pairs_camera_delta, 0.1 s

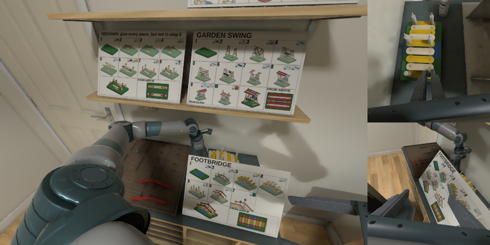R 272 248 333, -53 30 79, 66 -44 61, 113. L 144 212 838, 41 74 53, -3 59 -81, 12. Base. Head 42 36. Camera 741, 0 -81 -59

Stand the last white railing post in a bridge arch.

R: position x=+0 y=+0 z=+0 | L: position x=+0 y=+3 z=+3 grip=-3 | base forward=+0 left=+0 turn_left=+0.0
